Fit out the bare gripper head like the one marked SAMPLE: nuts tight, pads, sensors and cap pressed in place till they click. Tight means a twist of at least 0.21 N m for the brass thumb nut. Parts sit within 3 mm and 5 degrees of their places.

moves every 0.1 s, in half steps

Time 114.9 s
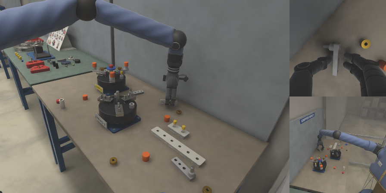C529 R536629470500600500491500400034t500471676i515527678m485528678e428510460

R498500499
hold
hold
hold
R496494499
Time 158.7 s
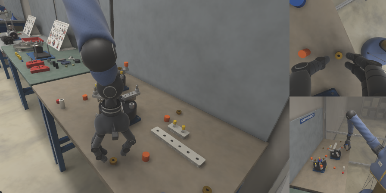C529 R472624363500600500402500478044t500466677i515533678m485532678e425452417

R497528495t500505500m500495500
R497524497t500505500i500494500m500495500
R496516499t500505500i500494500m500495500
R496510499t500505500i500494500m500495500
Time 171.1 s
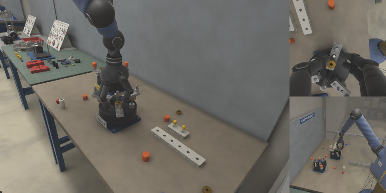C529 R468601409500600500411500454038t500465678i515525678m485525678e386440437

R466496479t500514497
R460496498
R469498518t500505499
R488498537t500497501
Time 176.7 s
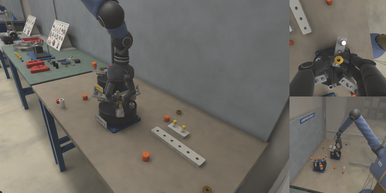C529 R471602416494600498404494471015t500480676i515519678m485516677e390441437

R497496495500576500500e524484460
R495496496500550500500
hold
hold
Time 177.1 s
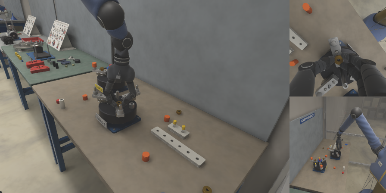C529 R471602416494600500400494508015t500480676i515519677m485516677e392438431

R494496498500500500500
Rt500521491i500484494m500486494
R495494496t500507497i500495498m500495498
R495492496500494500500t500499500i500501500m500501500
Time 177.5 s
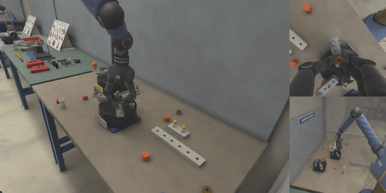C529 R471602416494600500400494508017t500479676i515519678m485517677e392438431

R496492499500472500500t500498500i500502500m500502500
R496494499500446500500t500498500i500503500m500503500
R496496502500426500500t500497500i500504500m500504500e498526537
R496498502500416500500t500498499i500503500
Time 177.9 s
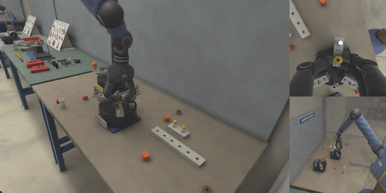C529 R471601416494600498406494467024t500475677i515523678m485520677e390441436

R496500502500410500500e491530545
R497500500500416500500i500501500m500503500
R497498500500448500500t500499500
R496498499500480500500i500501500m500503500
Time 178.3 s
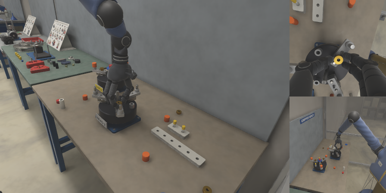C529 R471602417496600495432493427027t500474676i515524678m485523677e387446444

hold
hold
R498496499t500503500i500496500m500497500
hold
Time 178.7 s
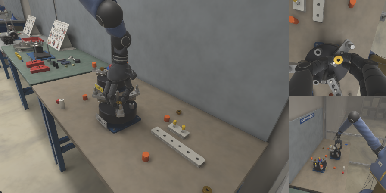C529 R471602417496600495433493426026t500475676i515523678m485524678e386446445

Rt500504500i500496500
Rt500504500i500496500m500496500
Rt500500501i500501500
Rt500498500i500501500m500496500
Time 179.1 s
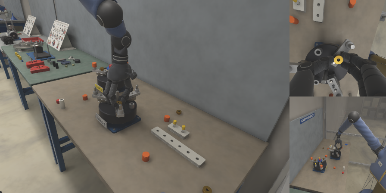C529 R471602417496600495433493426021t500477677i515521678m485520678e386446445

Rm500496501
Rt500499500
Rm500496500
Rt500505499i500496499m500497499
Rt500515494i500488496m500489495
Rt500524490i500481493m500483492
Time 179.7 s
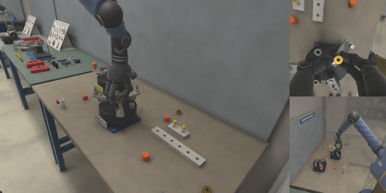C529 R470602417496600495433493426018t500478676i515520678m485516678e387446445

R498496499501506498500t500517493i500487495m500486494
R500496497501534498500t500517493i500486495
R500496497500564500500e526484467
R500494494500578500500t500518492i500485495m500485494
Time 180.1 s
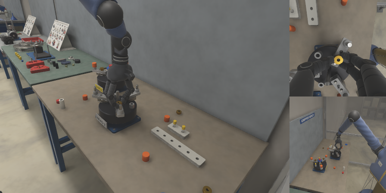C529 R471602417495600496417494444016t500479675i515519677m485515677e388444441

R500494494500582500500t500521491i500483494m500483493
R500494494500582500500t500524489i500482493m500481492e526480457
R497494495500578500500t500525488i500481492
R497494495500548500500
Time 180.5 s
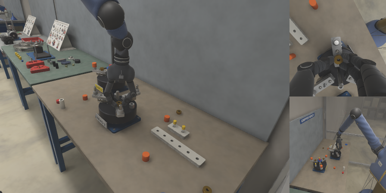C529 R471602416494600500400494500015t500479675i515519677m485515677e392439432

R497494495500518500500t500525489m500481492
hold
hold
Rt500520491i500485494m500484493
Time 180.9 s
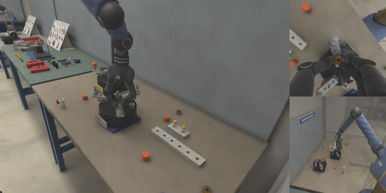C529 R471602416494600500400494508015t500479675i515519677m485515677e392438431

R495492496500496500500t500508497i500494498m500494498
R495492496500472500500t500499500i500501500m500501500
R497492497498446499500t500498500i500502500m500502500e498518527
R496494499498426499500t500498500i500503500m500503500e495524537
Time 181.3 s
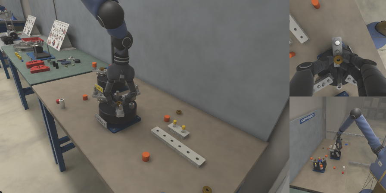C529 R471601416494600498402494482020t500477676i515521677m485517678e391440434

R496496499500414500500t500498500i500503500m500503500
R496498502500408500500i500502500
R497500503500416500500e490532543
R496500502500446500500
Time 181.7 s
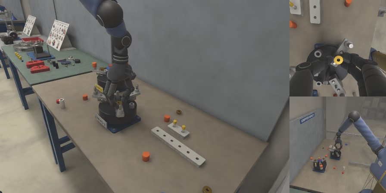C529 R471601417496600495426494433024t500475676i515523677m485520678e387445443

Ri500501500m500504500
Ri500502500m500505500
Rt500499500
hold
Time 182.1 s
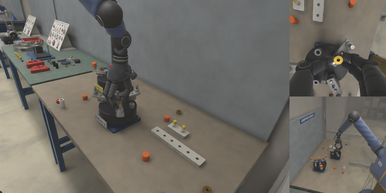C529 R471602417496600495433494426028t500474676i515524677m485524678e387446444

hold
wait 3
R497496500t500504500i500496500m500495500
hold
hold
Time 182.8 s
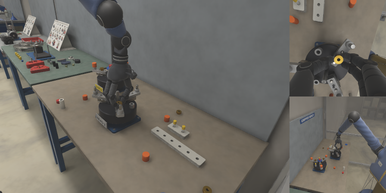C529 R471602417496600495432494427022t500477676i515522678m485521678e386446444

Rt500504500i500501500m500495500
Rt500499500m500495500
Rm500495500
Rt500499500m500499500
Rt500509498i500494499m500495498
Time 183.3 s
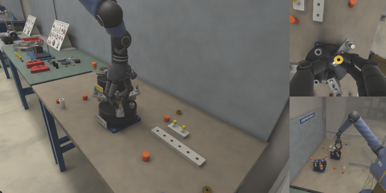C529 R471602417496600495432494427021t500477676i515523678m485517678e386446444

Rt500514495i500490497m500491496
hold
R497496497500518500500t500514495i500490497m500489496
R498496496500550500500t500516494i500488496m500487495
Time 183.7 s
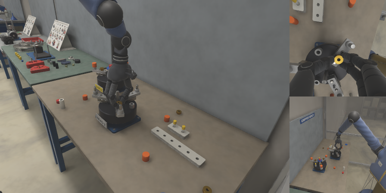C529 R471602417496600495429494430016t500480676i515521677m485516678e387446444

R498496496500574500500t500517493i500487496m500486495e527480462
R498496493500582500500t500520491i500485495m500485494
R498496493500582500500t500523490i500483494m500484493
R497494495500582500500t500526488i500482493m500482492e525482458
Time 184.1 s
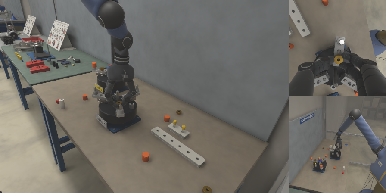C529 R471602417494600498403494479015t500480676i515520677m485515677e391441436

R495494493500564500500
R494496495500532500500
hold
hold
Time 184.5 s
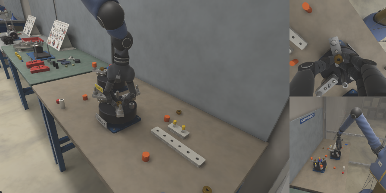C529 R471602417494600500400494508015t500480676i515520677m485514677e392438431

R494494495t500521491i500486495m500486494
R494492495t500508497i500495498m500495498
Rt500499500i500501500m500501500
R494492495498500499500t500498500i500502500m500502500
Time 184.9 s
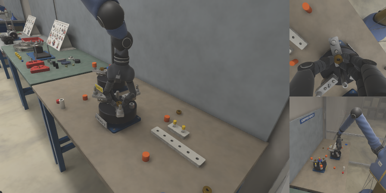C529 R471602417494600500400494508017t500478676i515520677m485515677e392438431

R487490497498500493500t500498500i500503500m500503500
R478490495499498489500t500497500i500505500m500504500
R467492483501490490500t500499499i500502500e474496509
R462494468501482496500e485496503
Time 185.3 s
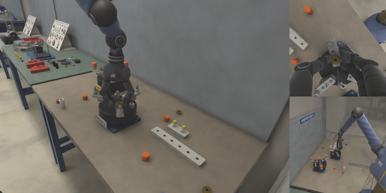C529 R468600415500600500400500505032t500467678i515524677m485519678e386437433

R463496463500480500500t500508497e494498500
R465498470500478500500t500512497e496500505
R465498489500476500500t500513496e491502511
R465498504497476500500t500509497e487506515
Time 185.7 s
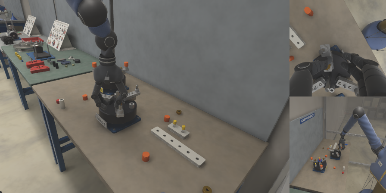C529 R461600409501600500400501490025t500475675i515524677m485520678e382436434

R483498520497478500500t500501500i500501500m500505500e491508516
R501498527500478500500t500497502i500501501e503512515
R511498533502478501500t500495502
R512496536500478500500t500494502
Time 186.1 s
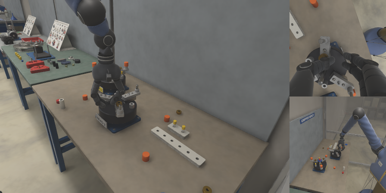C529 R460600414500600499403500474021t500481674i515525678m485524678e380437437

R516498534500478500500t500490503i500501500m500501500
R519498527501478498500t500488504
R528498510501478498500t500489504
R531496495500476500500t500496501
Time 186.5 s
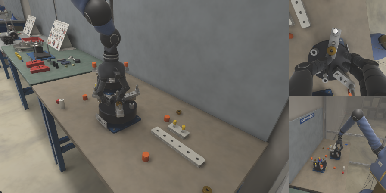C529 R464601420500600499409500459032t500471677i515525678m485525678e380440440

R526494478500468500500t500501500e536510494
R519496469500458500500t500503499e534510494
R513502482496454505500t500503499m500501500
R512506502494456508500
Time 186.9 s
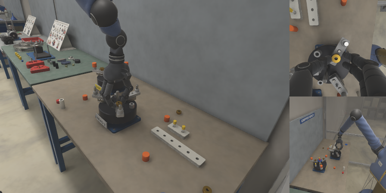C529 R469601416499600498424498435032t500471677i515526678m485525678e385442440

R506504508495472506500t500502499
Rt500501500
hold
R497494497
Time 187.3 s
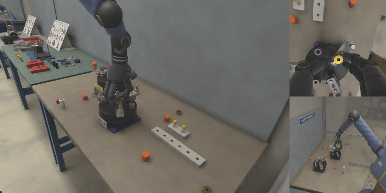C529 R470602417496600495433494426030t500473677i515526678m485526678e387444443

hold
hold
Rt500505500i500495500m500496500
hold
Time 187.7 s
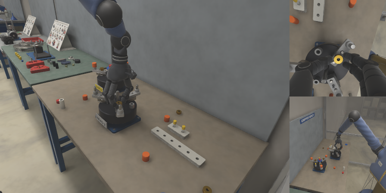C529 R470601417496600495432494426029t500474677i515525678m485525678e387444443

Rt500505500m500496500
Rt500505500i500495500m500496500
Rt500500499i500500499m500496500
Ri500501500m500496501
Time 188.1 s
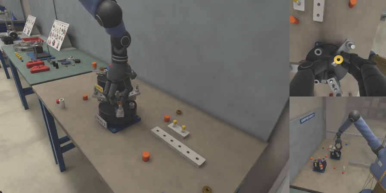C529 R470601417496600495432494427021t500478677i515521678m485520678e387444443

Rt500500499m500496500
Rm500495500
Rt500499501m500494500
Rm500498500
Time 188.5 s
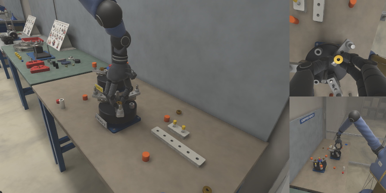C529 R470601417496600495432494427021t500476677i515523678m485516679e387444443

Rt500507498i500494498m500495498
Rt500513495i500489497m500491496
R498498499500518500500m500491496
R500496497500550500500t500515494i500489496m500489495e522492474
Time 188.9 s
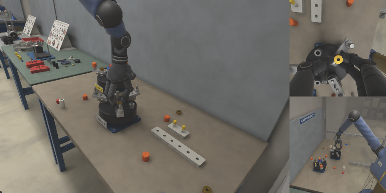C529 R470602417496600496425494434017t500478676i515520678m485514678e387444442

R500496497500574500500t500516494i500488496m500487495
R500496494500580500500t500519492i500486495m500486494e529482456
R500494494500582500500t500521491i500484494m500484493
R498494493500582500500t500524489i500483493m500482492
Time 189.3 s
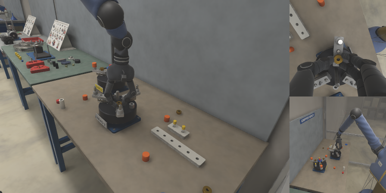C529 R471602417494600499401494486015t500479676i515519677m485514677e391440434

R497494495500564500500t500525488i500482492m500481491e523486467
R495494496500532500500i500482493
hold
R495494496
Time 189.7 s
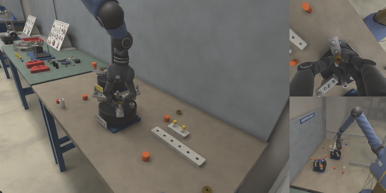C529 R471602416494600500400494508014t500479675i515519677m485514677e393437429

hold
Rt500513495i500491497m500490496
R495492496t500499500i500499500m500499500
R495492496500486500500t500498500i500501500m500501500
R495494496500460500500t500498500i500503500m500503500
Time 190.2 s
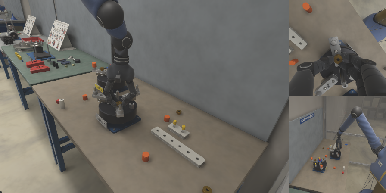C529 R471601416494600500400494504018t500477676i515520678m485515678e392437430

R497496497498434499500t500498499i500504499m500504499e497524534
R497496500498418499500i500503500
R496498502500412500500t500499500
R496500502500410500500t500499500e491532548
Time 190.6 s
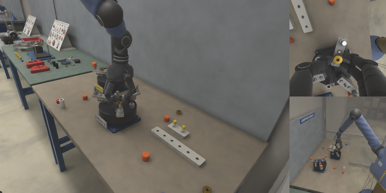C529 R471601416495600497413494452024t500475675i515523677m485519677e389442438

R496500502500430500500t500501500m500501500
R497498500500466500500t500501500m500505500
Ri500501500
Rt500499501m500505501
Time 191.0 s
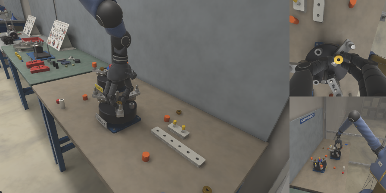C529 R471602417496600495433494426025t500475675i515523677m485522677e387445443

R497496497500500500500
Ri500501501
hold
Rt500504500i500496500m500495500
Ri500495500
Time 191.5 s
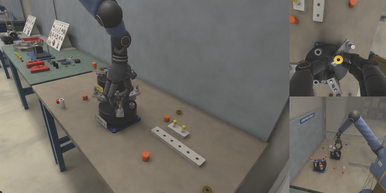C529 R470601417496600495433494426027t500475676i515524678m485524678e387444443

Rt500504500i500495500
Rt500501500i500495500m500495500
Rt500499500i500500499m500495500
Ri500500499
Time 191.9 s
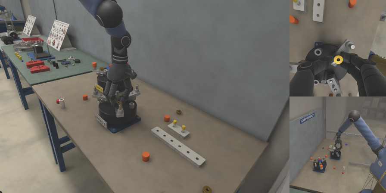C529 R470601417496600495433494426020t500477677i515521679m485518678e387444443

Rm500495500
Rt500510497i500492498m500494498
Rt500516494i500486496m500489495
Rt500513496i500489497m500491496
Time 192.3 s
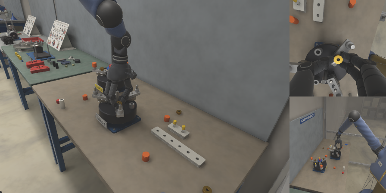C529 R470602417496600495433494426018t500477676i515520678m485516678e387444443

R497496500500518500500t500515494i500488496m500490495
R498496499500550500500t500518493i500486495m500488495
R500496497500574500500t500520492i500484494m500486494e529482459
R500496494500580500500t500520491i500483493m500486494
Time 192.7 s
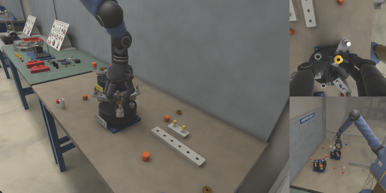C529 R471602417495600496413494451015t500479676i515519678m485514677e389442439

R498496493500582500500t500523489i500481492m500484493
R497496495500584500500t500525488i500480492m500482492e525482455
R497494497500566500500i500482493m500480491
R496494499500532500500i500483493m500478491
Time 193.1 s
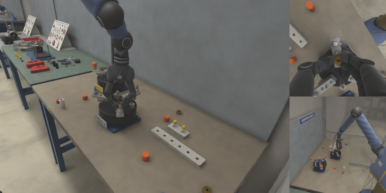C529 R471602415494600500400494504015t500479676i515515677m485518678e392438430

Ri500486494m500476490
R496496505500502500500
hold
hold
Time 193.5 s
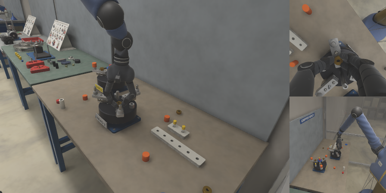C529 R471602415494600500401494508015t500479676i515514677m485518678e393437429

R496494502t500513495i500493497m500487496
Rt500499500i500499500m500499500
R497492503t500499500i500502500m500501500
R495492503501500498500t500498500i500503500m500503500
R489492504501498493500t500498499i500503499m500504499
